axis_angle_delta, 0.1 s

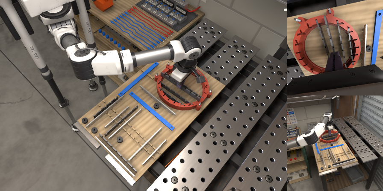R 749 278 72, 0 0 -100, 21 -98 0, 4. Base. Camera 1077 -176 859, -41 32 -85, 60 80 1

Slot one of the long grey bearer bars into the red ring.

position: -0.1 0.0 -0.5; gripper: 0.0
